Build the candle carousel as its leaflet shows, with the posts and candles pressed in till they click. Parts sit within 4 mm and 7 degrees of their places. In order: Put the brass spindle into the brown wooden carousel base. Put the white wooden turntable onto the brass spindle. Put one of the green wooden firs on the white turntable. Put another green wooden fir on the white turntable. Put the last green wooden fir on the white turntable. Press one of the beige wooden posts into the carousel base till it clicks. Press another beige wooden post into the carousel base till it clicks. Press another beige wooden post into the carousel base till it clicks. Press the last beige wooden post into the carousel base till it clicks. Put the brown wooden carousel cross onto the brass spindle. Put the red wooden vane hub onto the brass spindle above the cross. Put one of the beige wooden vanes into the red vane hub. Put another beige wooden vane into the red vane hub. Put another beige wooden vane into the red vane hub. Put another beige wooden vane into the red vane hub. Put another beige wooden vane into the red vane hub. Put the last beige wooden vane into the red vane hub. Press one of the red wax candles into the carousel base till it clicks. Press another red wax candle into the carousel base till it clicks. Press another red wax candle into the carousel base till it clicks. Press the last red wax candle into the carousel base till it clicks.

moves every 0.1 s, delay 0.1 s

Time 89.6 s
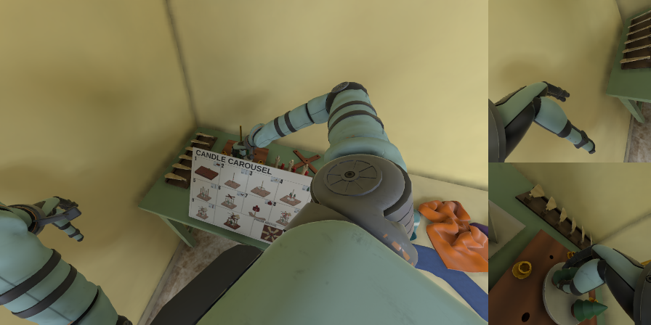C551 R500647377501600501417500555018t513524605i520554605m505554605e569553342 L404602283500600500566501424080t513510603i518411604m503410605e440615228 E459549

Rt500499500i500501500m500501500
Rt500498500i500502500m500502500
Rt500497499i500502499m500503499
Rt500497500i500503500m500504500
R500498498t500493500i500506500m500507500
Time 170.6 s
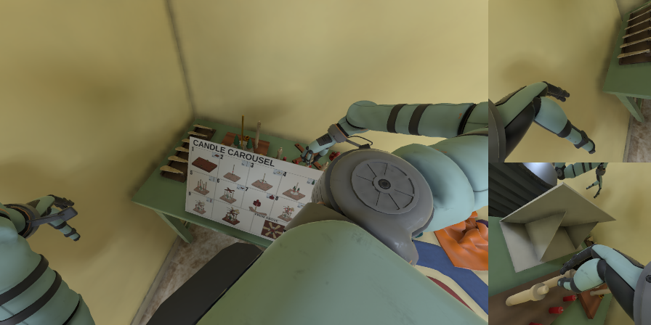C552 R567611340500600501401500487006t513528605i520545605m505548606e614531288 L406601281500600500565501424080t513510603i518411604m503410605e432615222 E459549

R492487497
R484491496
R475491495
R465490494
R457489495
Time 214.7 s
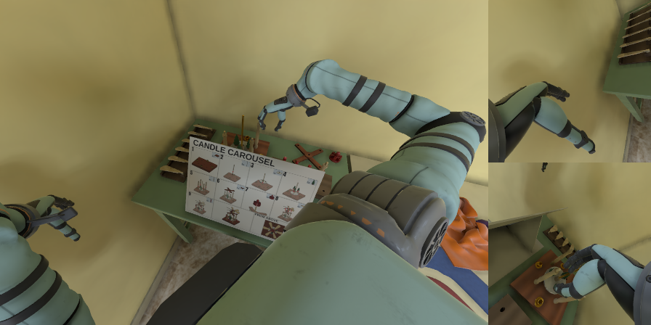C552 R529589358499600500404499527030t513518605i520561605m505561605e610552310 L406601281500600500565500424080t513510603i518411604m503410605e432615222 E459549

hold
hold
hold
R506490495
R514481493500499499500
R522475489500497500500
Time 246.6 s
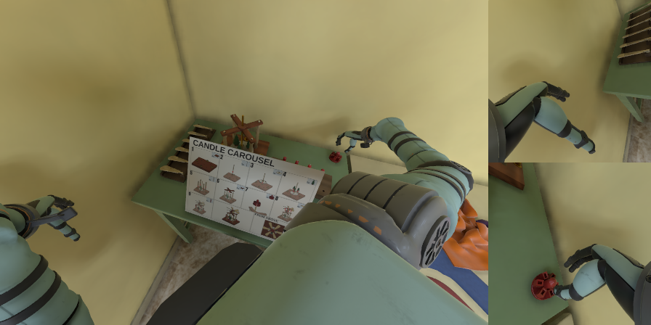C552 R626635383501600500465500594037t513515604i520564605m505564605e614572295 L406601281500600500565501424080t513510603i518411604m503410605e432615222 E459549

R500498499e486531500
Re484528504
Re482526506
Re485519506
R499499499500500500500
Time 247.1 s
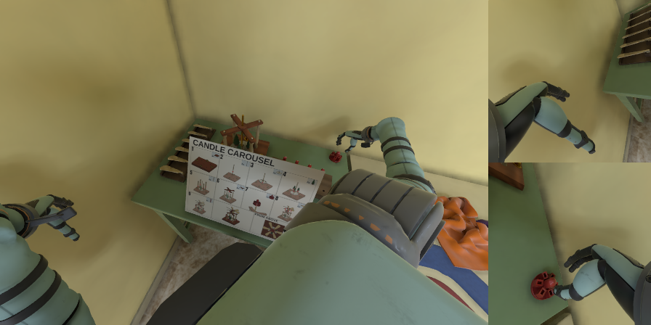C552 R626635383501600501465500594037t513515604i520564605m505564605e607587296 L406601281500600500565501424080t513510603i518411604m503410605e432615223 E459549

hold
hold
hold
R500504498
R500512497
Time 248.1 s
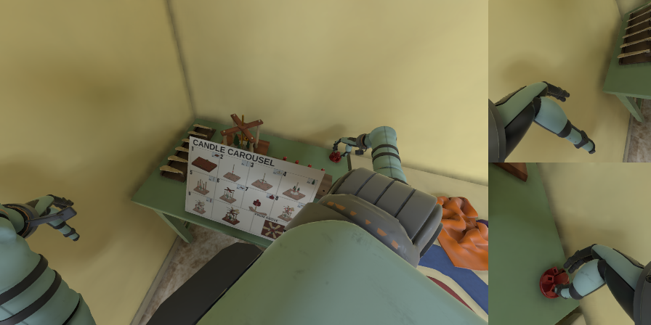C552 R626645382500600501465499594030t513518604i520560605m505560605e603592297 L406601281500600500565501424080t513510603i518411604m503410605e432615223 E459549

Rt500504500i500495500m500495500
Rt500504500i500495500m500495500
Rt500504500i500495500m500495500
Rt500504500i500495500m500495500
Rt500504500i500495500m500494500
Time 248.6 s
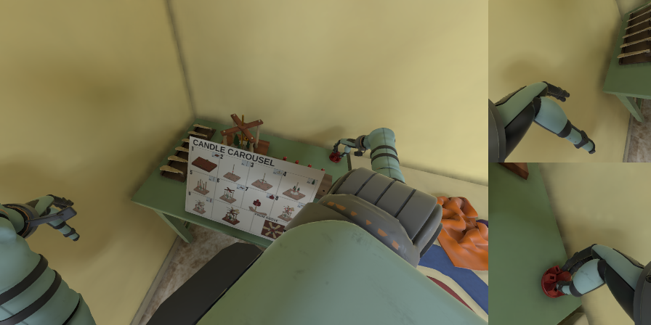C552 R626646382500600501465499594018t513523604i520554605m505554606e602593298 L406601281500600500565501424080t513510603i518411604m503410605e432615223 E459549

Rt500504500i500494500m500494500
Rt499500500i500494500m500500499
hold
Rt500506498i500498499m500496498
Rt501508498i500500499m500495499
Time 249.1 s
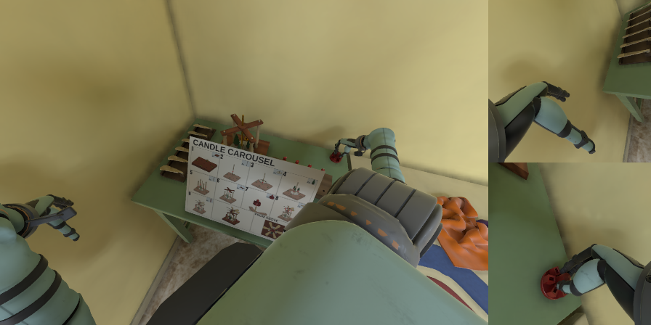C552 R626646382500600501465499594013t512523605i520547606m505551605e602593298 L406601281500600500565501424080t513510603i518411604m503410605e432615223 E459549

hold
R500497499t501506499
R500491499i499499499
R500485498i499498499
R494483498
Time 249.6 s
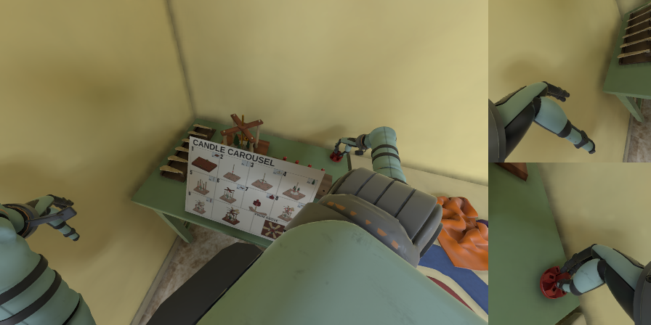C552 R626644382500600501465499594011t514525605i520548605m505550606e603592297 L406601281500600500565501424080t513510603i518411604m503410605e432615223 E459549

R487481499500498500500
R479477499500494500500
R472472500500490501500t500507498
R464468500500487501500m500495498
R457465500501485501500
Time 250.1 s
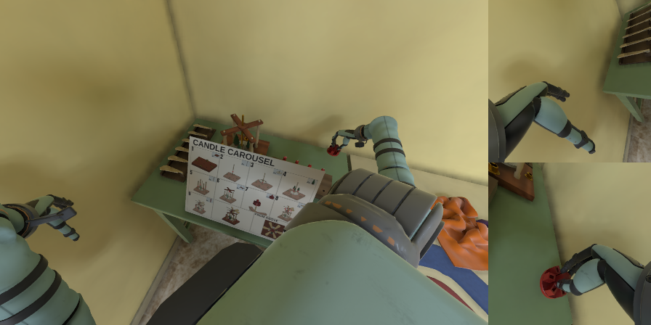C552 R617633382501600501458499591011t514525605i520548605m505550606e605591294 L406601281500600500565501424080t513510603i518411604m503410605e432615223 E459549

R454465500501485501500
R453466500500485501500
R453468500500485501500e500491512
R453469501500485502500e498491515
R453471502500486502500e497489518
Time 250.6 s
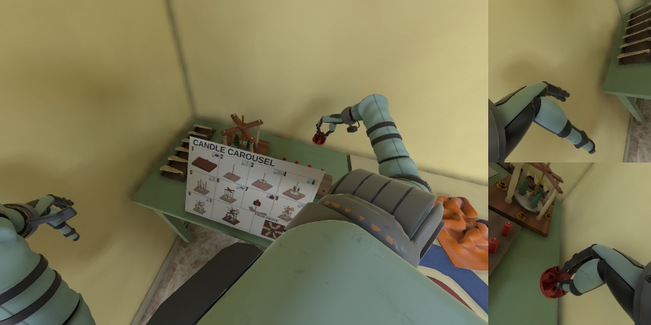C552 R590614383500600502433498574011t514525605i520548605m505550606e608587295 L406601281500600500565501424080t513510603i518411604m503410605e432615223 E459549

R452471502500486501500e496488520
R451471502500486501500
R451472502500487501500
R450473502500488501500
R450474501501488501500
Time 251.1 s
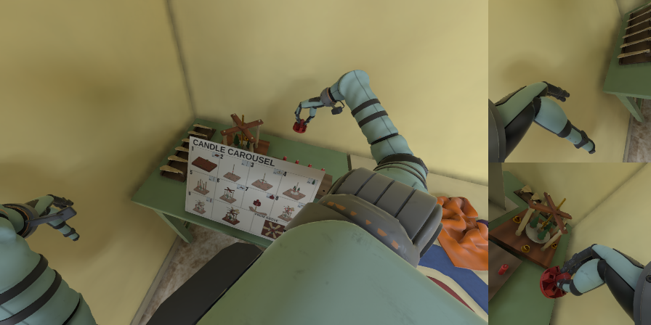C552 R564600384499600502416498555011t514525605i520548605m505550606e605579306 L406601281500600500565501424080t513510603i518411604m503410605e432615223 E459549

R450475502501488502500
R450475503500489502500
R450475503500490501500e478485529
R450476502501491501500e475488528
R454478501501494501500
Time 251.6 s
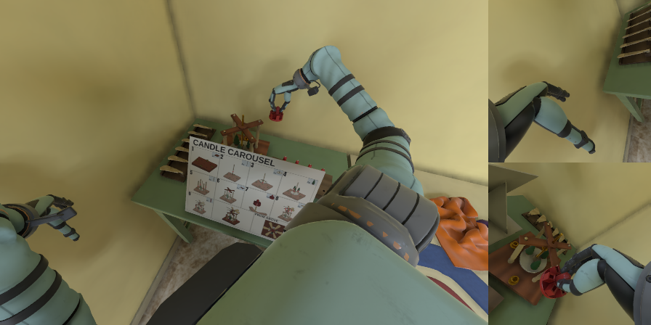C552 R536588386498600502407498536011t514525604i520548605m505550606e597570321 L406601281500600500565501424080t513510603i518411604m503410605e432615223 E459549

R461481501
R471486501
R480490501t499506498
R489493500
hold
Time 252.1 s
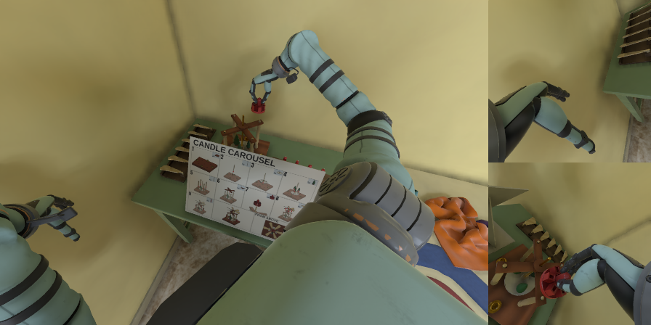C552 R520582387498600502406498533011t514525604i520548605m505550606e587565330 L406601281500600500565501424080t513510603i518411604m503410605e433615222 E459549

R500497499500500501500
hold
hold
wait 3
R500499497
hold
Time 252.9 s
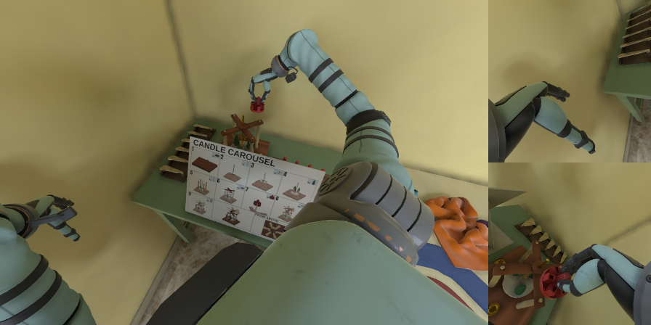C552 R519581388497600502406497533011t513525604i520547605m505550606e587565331 L406601281500600500565501424080t513510603i518411604m503410605e433615222 E459549

hold
hold
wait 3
R493498495501498500500
R485498492503497500500
R481499491504496500500
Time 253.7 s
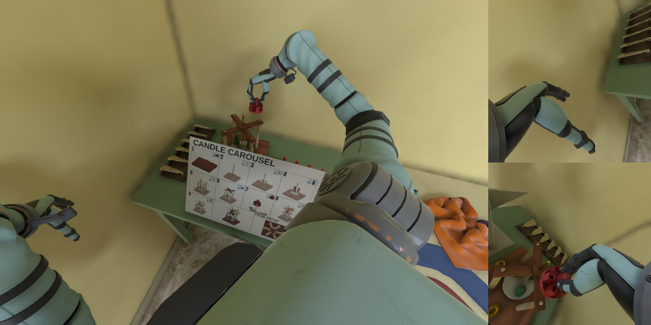C552 R517581386497600503405496531011t513525604i520547605m505550606e586566331 L406601281500600500565501424080t513510603i518411604m503410605e432615222 E459549

R479500490503496501500
R481500490503496501500
R485501491502497500500
R489501493502498500500
R494502495
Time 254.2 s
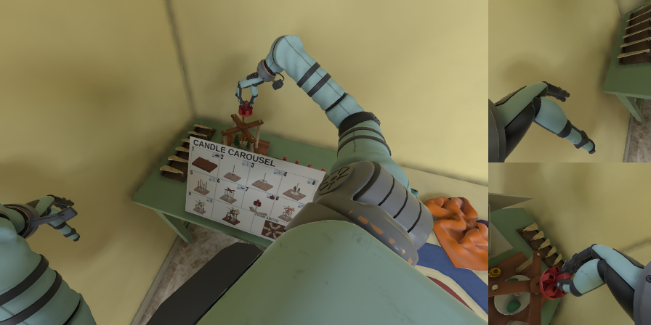C552 R507582382497600508403495525011t513525604i520547605m505550606e583568333 L406601281500600500565501424080t513510603i518411604m503410605e433615222 E459549

R497504497500499501500
R499505498
R500504499
R500504499e497508499
hold
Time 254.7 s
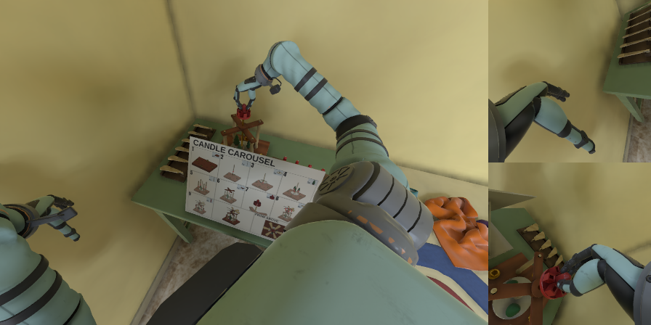C552 R506586382496600508403494523011t513525604i520547605m505550606e582570332 L406601281500600500565501424080t513510603i518411604m503410605e433615222 E459549

hold
hold
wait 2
R500502499
R500506499
R500507498501500500500
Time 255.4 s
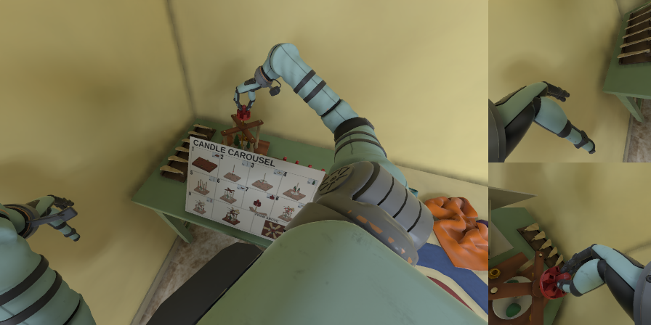C552 R506587382496600508403494523011t513525604i520547605m505550606e582572332 L406601281500600500565501424080t513510603i518411604m503410605e433615222 E459549

R500506498
R500503499
hold
Ri500499500
hold
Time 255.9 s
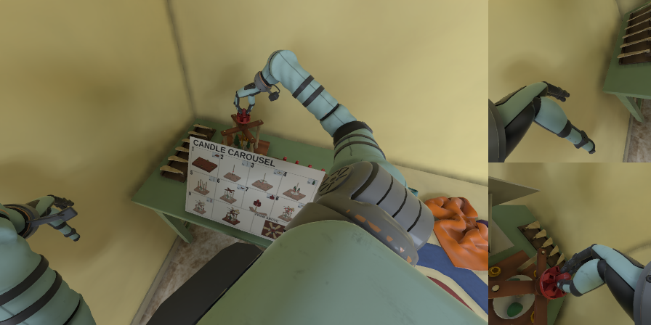C552 R506590382496599509403494523011t513525604i520547605m505550606e582574331 L406601281500600500565501424080t513510603i518411604m503410605e433615222 E459549

hold
R500498498t500503500i500499500m500497499
Rt500499500i500500499m500499500
Ri500501500m500501500
Rt500499500i500502500m500502500
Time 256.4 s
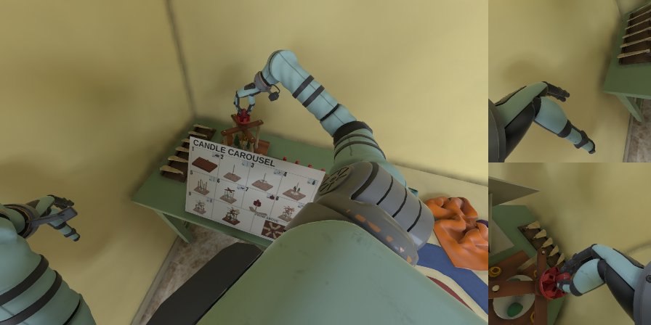C552 R506590382496599509403494523012t513525605i520548605m506550606e582574331 L406601281500600500565501424080t513510603i518411604m503410605e433615222 E459549

Rt500498499i500503500m500503499
Rt500497500i500503500m500503500
Rt500492500i500511500m500510500
Rt500494500i500511500
Rt500497500m500506499
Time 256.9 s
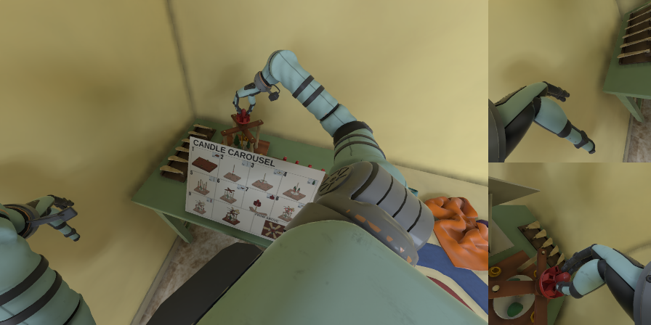C552 R506590382496599509403494523022t513520604i520553605m506556606e582574331 L406601281500600500565501424080t513510603i518411604m503410605e433615222 E459549

hold
hold
hold
R500494498
R500488498
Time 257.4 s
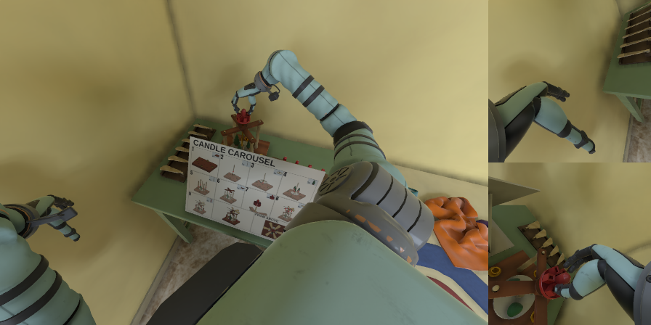C552 R506590382496599509403494523032t513517604i520561605m506562605e582574331 L406601281500600500565501424080t513510603i518411604m503410605e433615222 E459549

R500482498
R500479499
R500483499
hold
hold
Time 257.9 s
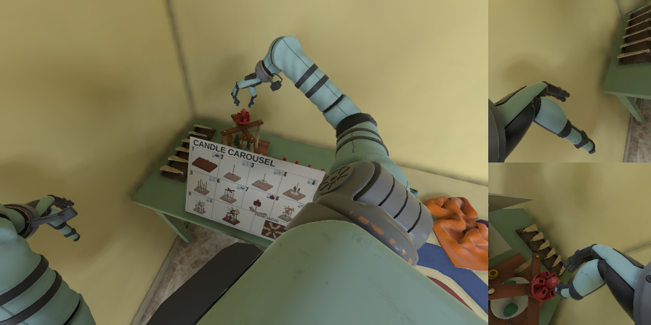C552 R506582382496599509403494523032t513517604i520561605m506562605e582569333 L406601281500600500565501424080t513510603i518411604m503410605e433615222 E459549

hold
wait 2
L500497501500501500500
L502490510502507501500e486493504
L506478524503516503500e466483506
L509467535504523505500e448468509
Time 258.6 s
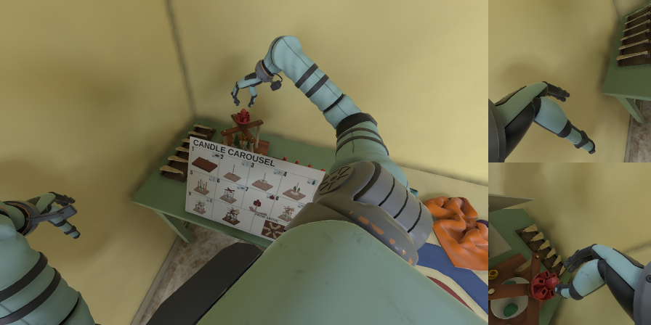C552 R506582382496599509403494523032t513517604i520561605m506562605e582569333 L407599283499600501562502421080t513510603i518411604m503410605e430614223 E459549

L512459537502528504500e436452510
L510454530500528502500e433437508
L506452519498523499500e439428503
L501452508497516496500e452428497
L498457501498510495500e467439494
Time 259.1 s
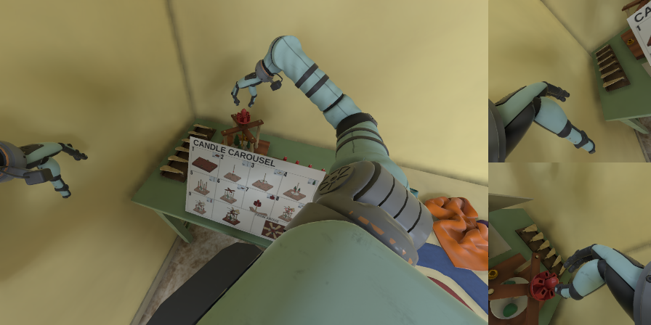C552 R506582382496599509403494523032t513517604i520561605m506562605e582569333 L412578300494600503520504402080t513510603i518411604m503410605e398585228 E459549

L497468498500505496500e480458493
L498483497500502497500e491480496
L499493498e498495499
hold
hold
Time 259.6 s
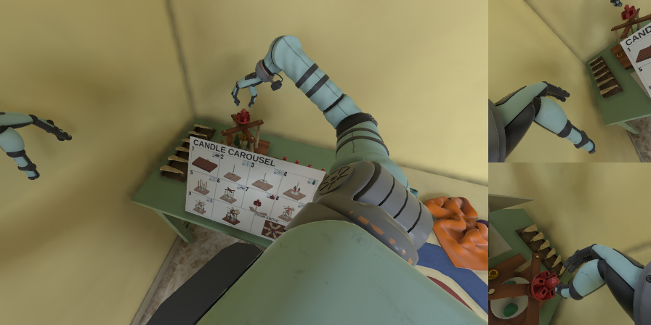C552 R506582382496599509403494523032t513517604i520561605m506562605e582569333 L411565300500600500511500401080t513510603i518411604m503410605e388566225 E459549

L500498498
R500495498e502490501 L501495498e493484491
R500487498e508470499 L501488497e485454478
R500480497e510456498 L500480497501500500500e487436473
R501478497e507456498 L500478497e493437477
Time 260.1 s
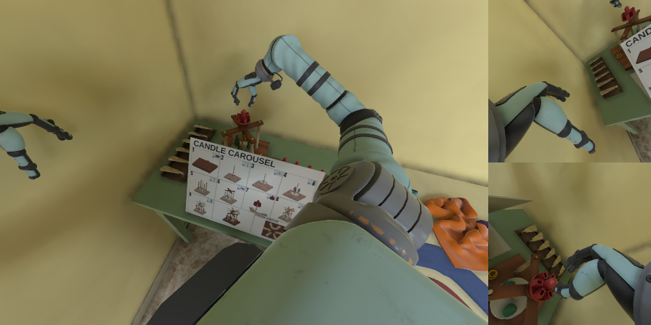C552 R506582382496600509403494523032t513517604i520561605m506562605e584564333 L411564301500600500511500401080t513510603i518411604m503410605e385558221 E459549

R501482498e504465498 L499482497e497449483
R500490499e501477500 L498490499e499465488
R499497500e500489500 L498497500e499480493
hold
hold
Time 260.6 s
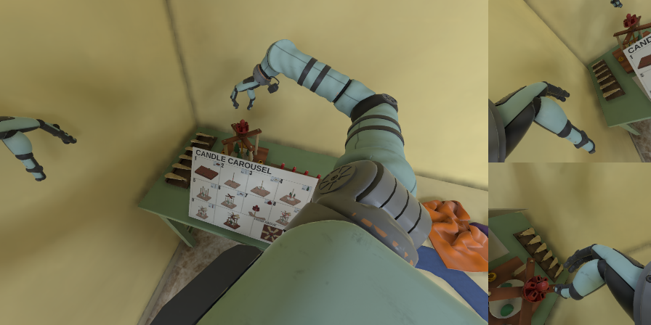C551 R504583385496600509403494523032t513517604i520561605m506562605e584556335 L408566303500600501511501401080t513510603i518411604m503410605e381542215 E459549

hold
hold
B500500497
B499501490
B499501479
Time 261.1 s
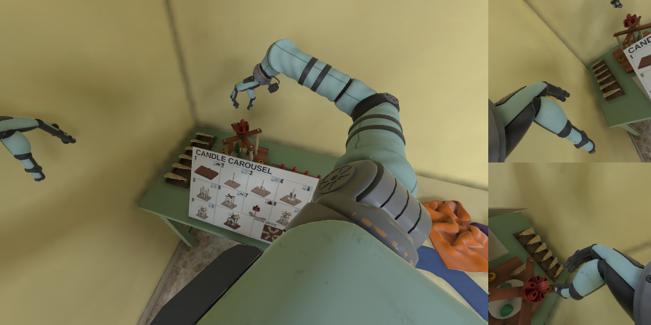C551 R504583385496599509403494523032t513517604i520561605m506562605e585555334 L409566303500600501511501401080t513510603i518411604m503410605e381541214 E459549

B499502468
B498503458
B497503449
B497503440
B497504434
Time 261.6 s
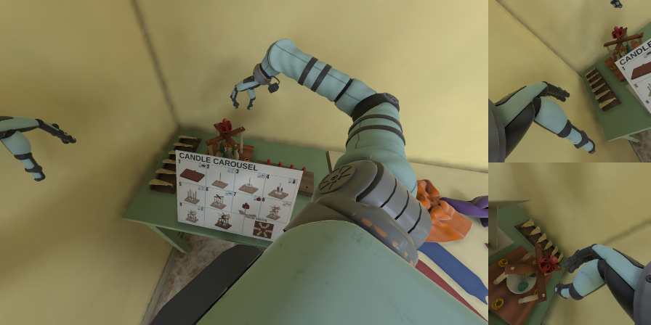C551 R504583385496600509403494523032t513517604i520561605m506562605e585555334 L409566303500600501511501401080t513510603i518411604m503410605e381541214 E459549

B497505429
B496505425
B496504423
B497504423
R501498499 B497505424
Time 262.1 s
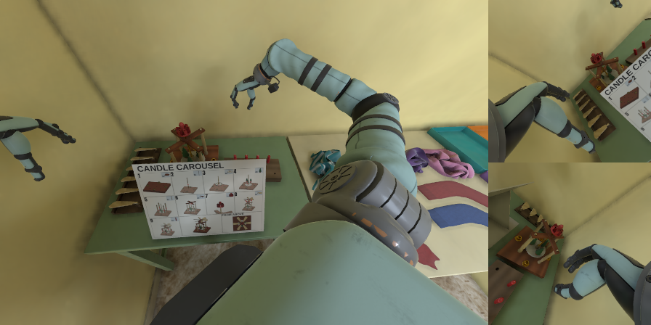C551 R504583385496599509403494523032t513517604i520561605m506562605e585555334 L409566303500600501511501401080t513510603i518411604m503410605e381541214 E459549

B496505427
B497504432
B497504439
B497503446
B498502455
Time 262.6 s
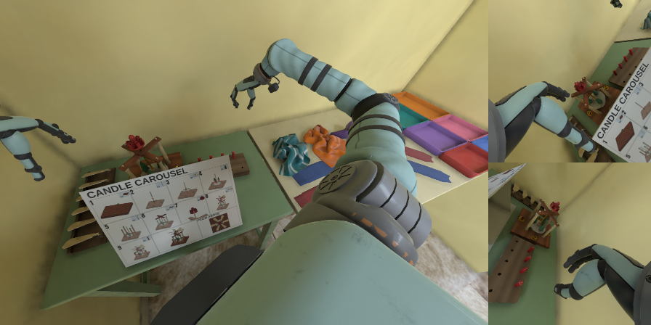C551 R504583385496599509403494523032t513517604i520561605m506562605e585555334 L408565303500600501511501401080t513510603i518411604m503410605e381541214 E459549

B499502465
B499502475
B499501486
B500500494
B500500491
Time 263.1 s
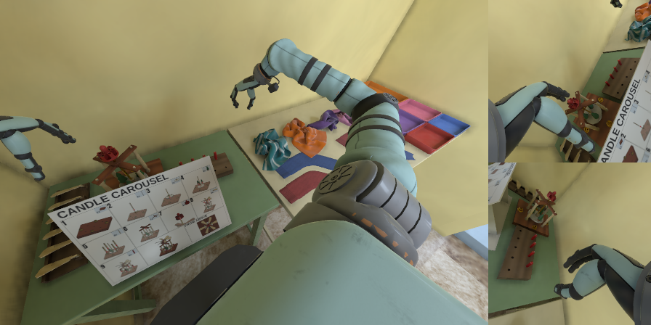C551 R504583385496599509403494523032t513517604i520561605m506562605e585555334 L408566303500600501511501401080t513510603i518411604m503410605e381541214 E459549

B500501481
B501501470
B502501460
B502501451
B502502443
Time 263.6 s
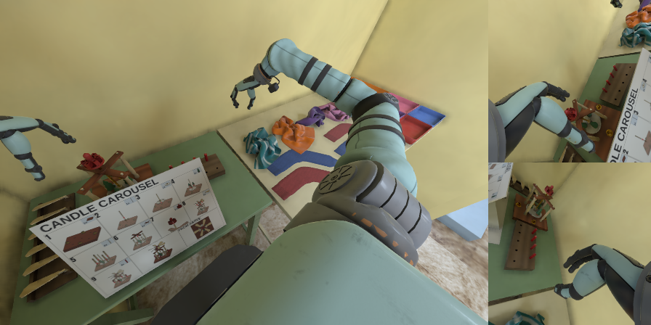C551 R504583385496599509403494523032t513517604i520561605m506562605e585555334 L409566303500600501511501401080t513510603i518411604m503410605e381541215 E459549

B502502436
B502502430
B502502425
B502502423
B503502423
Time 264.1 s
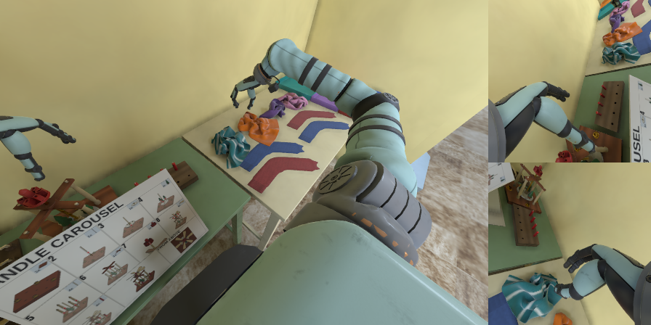C551 R504583385496599509403494523032t513517604i520561605m506562605e585555334 L409566303500600501511501401080t513510603i518411604m503410605e381541214 E459549

B503502423
B502502425
B502501430
B502501435
B502502441
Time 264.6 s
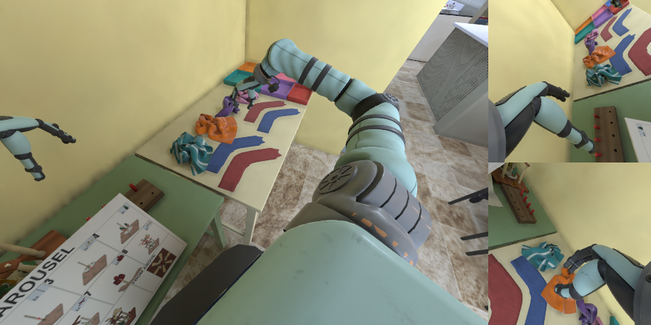C551 R504583385496599509403494523032t513517604i520561605m506562605e585555334 L409566303500600501511501401080t513510603i518411604m503410605e381541214 E459549

B502502449
B501501459
B501501469
B501501479
B500500489
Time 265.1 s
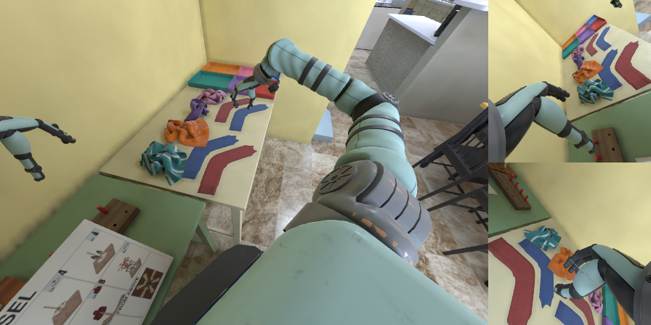C551 R504583385496599509403494523032t513517604i520561605m506562605e586555333 L408566303500600501511501401080t513510603i518411604m503410605e381541215 E459549

hold
hold
hold
hold
E502500
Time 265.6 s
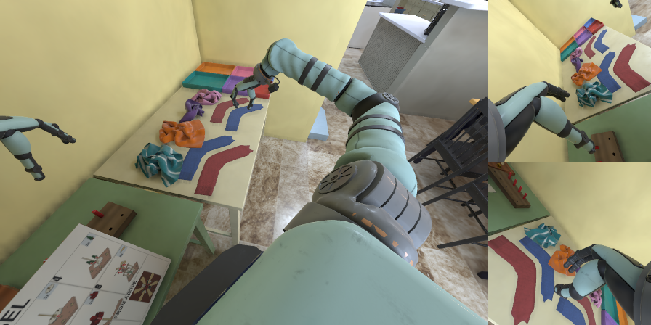C551 R504583385496599509403494523032t513517604i520561605m506562605e585555334 L409565303500600501511501401080t513510603i518411604m503410605e381541214 E459549

E516499
E539497
E569495
E598493
E623491
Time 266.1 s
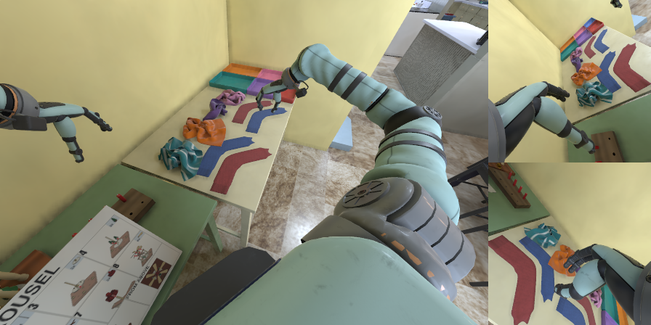C550 R534583382497599510409494542032t513517604i520561605m506562605e604556316 L425566319500600501491501400080t513510603i518411604m503410605e380541238 E470548

E643489
E656488
E663488
E664488
E657489
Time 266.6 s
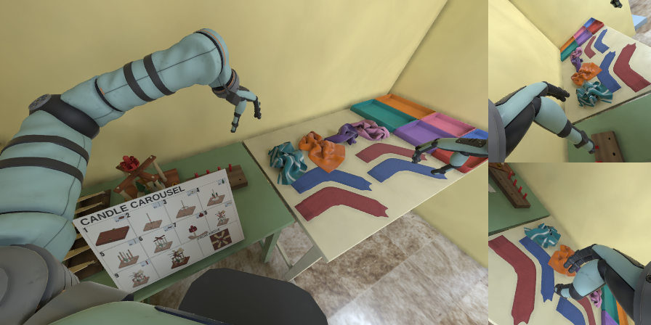C547 R636584310505599509468494594032t513517604i520561605m506562605e637557215 L515567347501600501422501438080t513510603i518411604m503410605e426542323 E516544

E642490
E621491
E595493
E564495
hold
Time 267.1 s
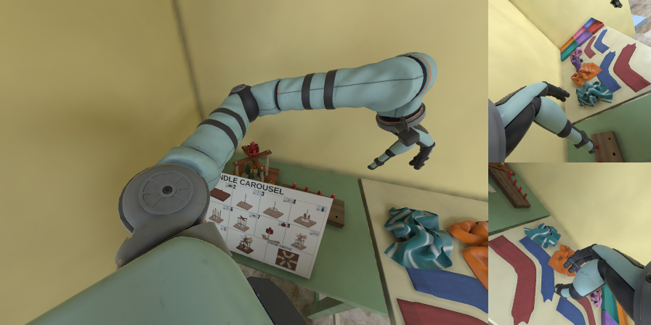C543 R658586205510599503536494593032t513517604i520561605m506562605e597559131 L589569310501600500400501503080t513510603i518411604m503410605e506544349 E556542

hold
hold
hold
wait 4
Li499500500m500511500
Li497500500m500533492
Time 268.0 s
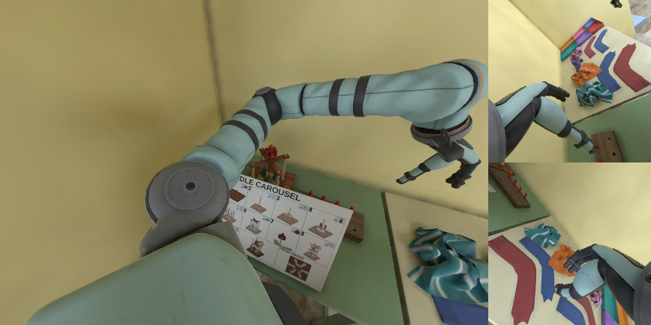C542 R656586192510599502543494590032t513517604i520561605m506562605e589559123 L596569303501600500401501511080t513510603i518411604m503410605e515544348 E561541

Li496500500m501547473
Li496500500m502538461
Lm502519467
hold
hold
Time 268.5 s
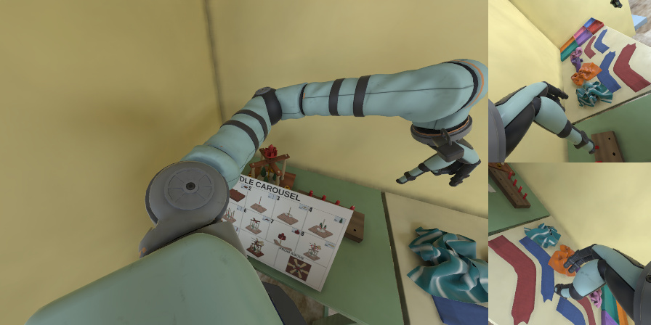C542 R656586192510599502543494590032t513517604i520561605m506562605e589559123 L596569303501600500401501511060t513510603i513412604m505463566e515544348 E561541

hold
L497499501m500500499
L487501504499497501500e493506504
L470503510497492502500e481517510
L452505519497486502500e467526515
